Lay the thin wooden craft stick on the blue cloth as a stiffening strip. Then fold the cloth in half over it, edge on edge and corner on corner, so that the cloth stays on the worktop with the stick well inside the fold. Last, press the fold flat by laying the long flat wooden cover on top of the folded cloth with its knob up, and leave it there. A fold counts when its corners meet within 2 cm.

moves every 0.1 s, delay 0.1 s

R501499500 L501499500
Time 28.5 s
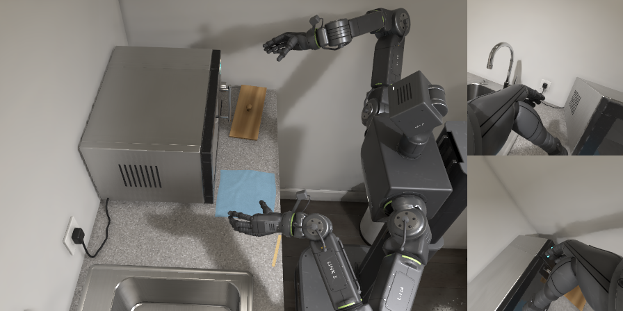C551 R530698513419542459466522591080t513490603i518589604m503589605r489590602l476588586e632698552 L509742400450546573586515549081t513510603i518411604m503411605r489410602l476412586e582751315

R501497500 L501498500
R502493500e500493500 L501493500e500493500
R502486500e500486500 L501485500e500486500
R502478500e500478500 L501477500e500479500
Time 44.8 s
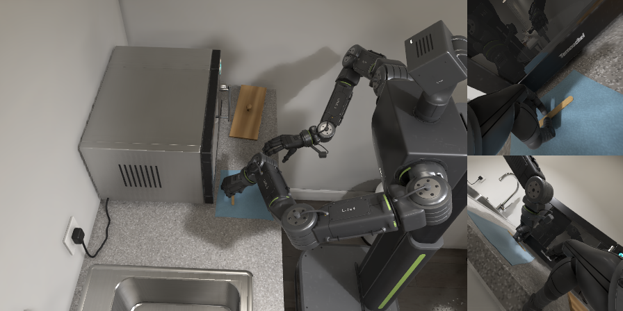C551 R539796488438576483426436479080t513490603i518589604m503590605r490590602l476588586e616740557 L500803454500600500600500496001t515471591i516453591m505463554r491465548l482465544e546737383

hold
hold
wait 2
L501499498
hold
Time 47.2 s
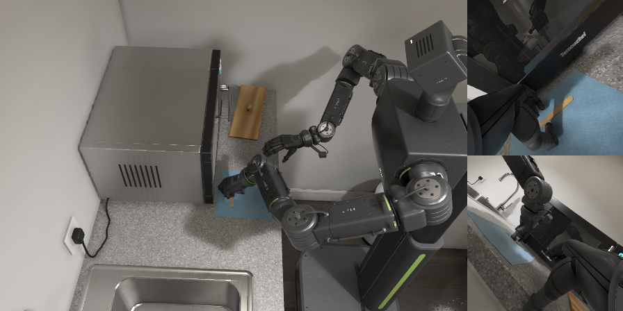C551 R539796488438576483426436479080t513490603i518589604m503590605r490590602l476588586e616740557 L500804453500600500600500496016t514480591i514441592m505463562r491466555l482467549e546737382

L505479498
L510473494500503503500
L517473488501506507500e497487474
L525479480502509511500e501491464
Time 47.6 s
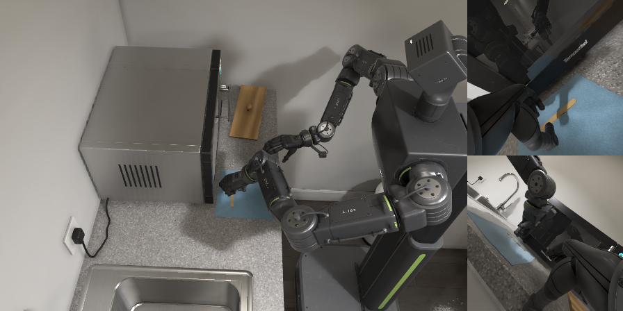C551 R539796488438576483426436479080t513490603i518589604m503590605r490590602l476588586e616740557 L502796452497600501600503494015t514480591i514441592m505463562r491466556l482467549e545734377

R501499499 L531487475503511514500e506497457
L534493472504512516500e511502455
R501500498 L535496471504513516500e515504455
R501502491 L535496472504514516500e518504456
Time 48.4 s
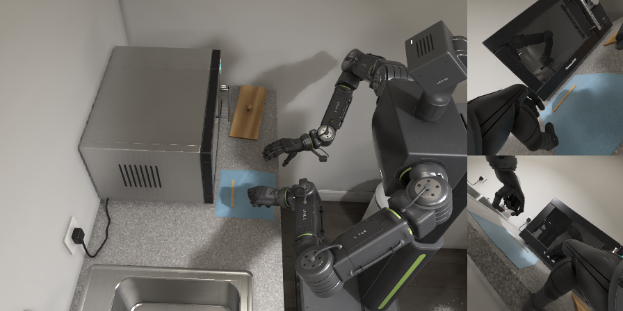C551 R539798482438576483426435479080t513490603i518589604m503590605r490590602l476588586e615746553 L523790434461591515585542468016t514480591i514441592m505463562r491466556l482467549e556736347

R501507473 L538517488507505518500e540539480
R502506476500499500500 L532518493506503516500e539539488
R502505480 L524515496505501512500e532531493
R501503488 L514510499503500507500e520519497
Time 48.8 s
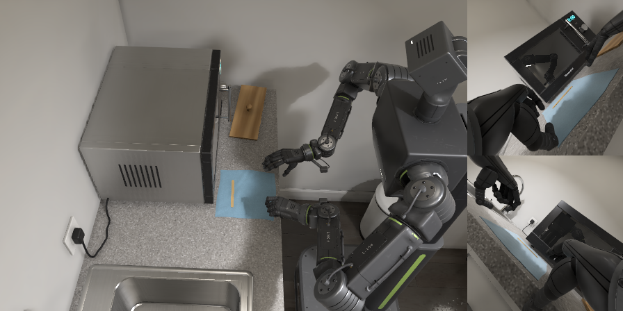C551 R539800473438576483427435479080t513490603i518589604m503590605r490590602l476588586e614754548 L534795430444579525572561467016t514480591i514441592m505463562r491466556l482467549e569749341

L507505500502500503500
R501500499
hold
hold
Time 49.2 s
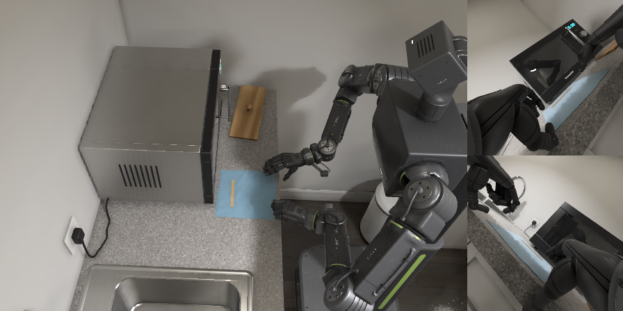C551 R539801471438576482427436479080t513490603i518589604m503590605r490590602l476588586e613755547 L537797430441576527570564469016t514480591i514441592m505463562r491466556l482467549e571751341

hold
hold
L501500500
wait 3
Lt500500501i500499502
Lt500505506i500493508m500500509r500501504l500501501
Lt500515513i501482513m499492527r500500519l502503511
Lt501524512i502476511m498468540r498480541l499493532
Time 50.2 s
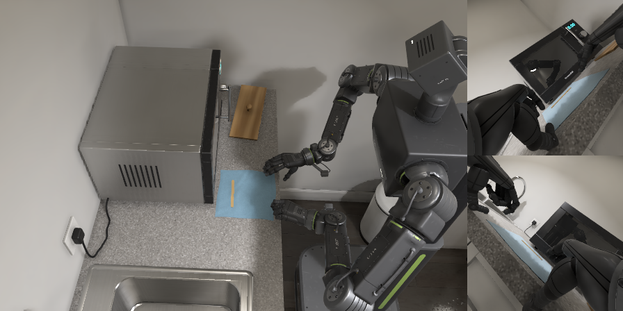C551 R540801471438576482426436479080t513490603i518589604m503590605r490590602l476588586e613755547 L537797430441576527570564469020t514483595i514436598m505464568r491467558l482467550e571751341

Lt499524506i504481504m499450532r498451542l496465540
Lm499456515r498450526l492448526
Lt498508499i502496499m500478502r500463505
Lm500491499r500483498l499478495
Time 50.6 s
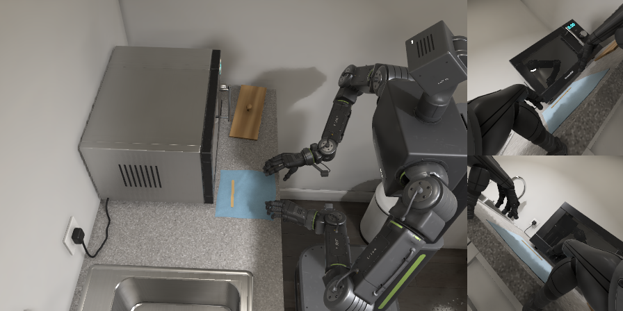C551 R540801471438576482426436479080t513490603i518589604m503590605r490590602l476588586e613755547 L537797430441576527570564469080t513509604i517416606m503416606r489421604l477428592e571751341

Ll500490495
R501504499 L501505500l501493496
R501511499 L501515500l500496498e509511502
R501517500 L501523500e515516502
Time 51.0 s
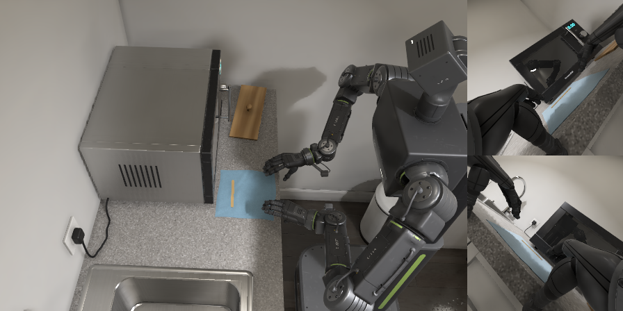C551 R540802471438576482426436479080t513490603i518589604m503590605r490590602l476588586e614755547 L537798430441576527570565469081t513511603i518411604m503411605r489410602l476413586e572752341

R501517500 L501527499e518518503
R501515500 L501524499e515515504
R501512500 L501519499
R501509499 L501512499
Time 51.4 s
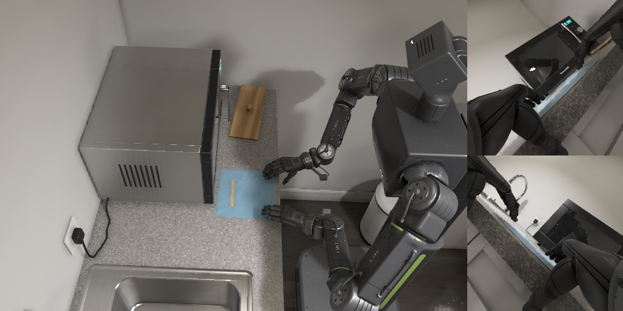C551 R540808471438576482427436479080t513490603i518589604m503590605r490590602l476588586e614758545 L537807430441576527570564469081t513511603i518411604m503411605r489410602l476412586e577758342

hold
L503502500
R503500500 L505500500
R506500500 L508499500
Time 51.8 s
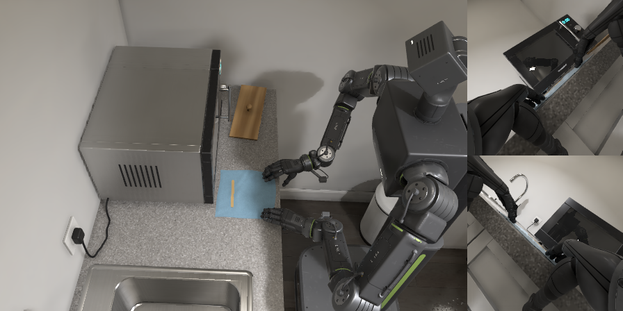C551 R540810470438576482427435479080t513490603i518590604m503590605r490590602l476588586e614758544 L537810430441576527570565469081t513511603i518411604m503410605r489410602l476412586e578759343

R510500500 L511499499
R513500500 L515500499
R516500499m500498500 L518500499
R516499499 L519500499e513506497
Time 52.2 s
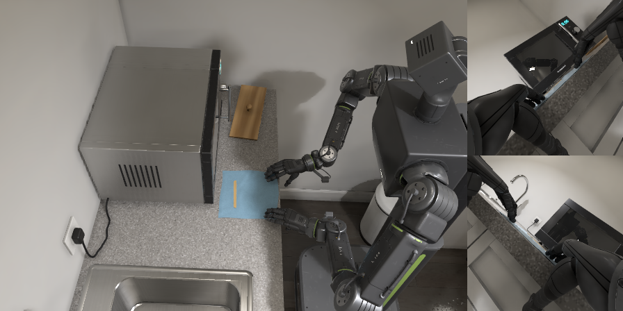C551 R543810471438576482427435479080t513490603i518590604m503591605r490590602l476588586e616758545 L541810430441576527570564469081t513511603i518411604m503410605r489410602l476412586e580760342

R516499499i500498501 L518499499e515506497
R513500499i500499501 L515500499e515506497
R510500499m500499501 L511500500e513505498
L507500500e509504498
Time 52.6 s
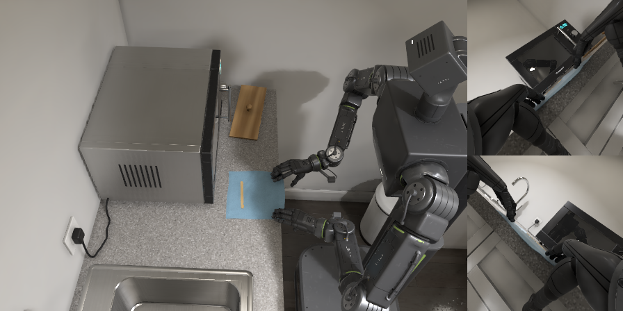C551 R548809470438576482427435479080t513490603i518589604m503590605r490590602l476588586e618757545 L547809430441576526570564469081t513511603i518411604m503410605r489410602l476412586e585762341

R503500500
hold
hold
hold
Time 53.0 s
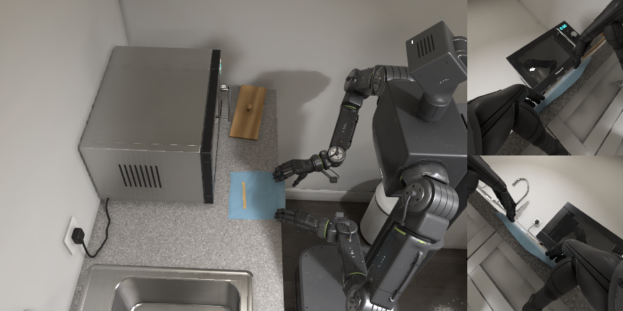C551 R549809470438576482427435479080t513490603i518589604m503590606r490590602l476588586e618757546 L548810430441576527570564469081t513511603i518411604m503410605r489410602l476412586e587762341

R497495500500498500500t500502501i500497501m500496500r500497500l500498501 L497494500500498500500t500493501i500503501m500503500r500503500l500502501
R492490499500497500500t500508501i500492501m500491500r500492500l500494503 L492489501500496500500t500487501i500508501m500509500r500508500l500506503e502502501
R486488498500497500500t500512501i500488501m500489500r500488500l500492504 L486487503t500485501i500512501m500512500r500512500l500508504e504503502
R483490497t500512501m500489500r500488500 L483490504t500492500i500512500m500512500r500511500
R483492497m500491499r500495500l500494503 L483492503t500495500i500504500m500505500r500505500l501506503
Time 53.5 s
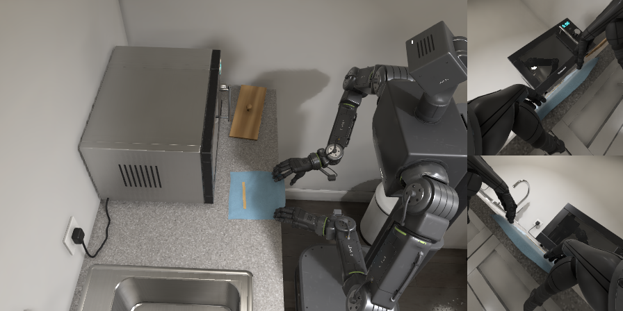C551 R545807470439576480427436477068t513498604i517577607m503580606r490580602l476581589e616756546 L544806431441577525571564471064t513497604i518421606m503420605r489420602l476419589e587763341

R485493497m500495500r500495500l501494502 L485494502i500504500m500505500r500505500l501502501
R491495498t500503498i500498499m500497500 L491495501t500494500i500502500m500501500l500505501
Rt500500499r500497500 Lt500485499i500507500m500503500l500503501
R500499500500500500500t500498500i500501500 Lt500499500i500499500m500501500
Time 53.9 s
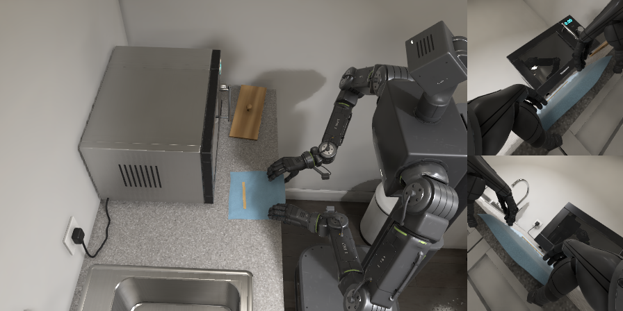C551 R540805469439577480427436477056t513505605i518574605m503573605r490574602l477575592e614756546 L539804431441577525571564471053t513492604i518427605m504425605r489426602l477425591e585763342

R501499500t500508500i500495500m500497500 Lt500504500i500500499m500502500
Rt500502500i500498500m500499500 Li500499500
hold
R502498500t500500499i500498500m500497500r500497500l500497500 L501499499t500497500i500504500m500503500r500503500l500502500
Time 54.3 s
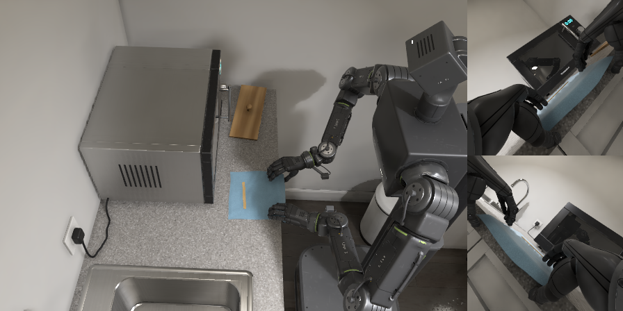C551 R540805469439577480427436477050t513508605i517571605m503571605r490573602l477574592e614756546 L539804431440577525571564471053t513492604i518428605m504427605r489427602l477425592e586763342

R507492502t500507500i500492500m500491500r500492500l500491500 L507493497t500490500i500509500m500508500r500508500l500508500
R512486503t500512500i500488500m500488500r500488500l500488500 L512486495t500488500i500512500m500512500r500512500l500511500
R511486503t500512500i500488500m500488500r500488500l499488500 L511486496t500489500i500512500m500512500r500512500l500510500
R507490501t500510500i500489500m500495500r500488500l500490500 L506490498t500490500i500511500m500512500r500512500l500510500
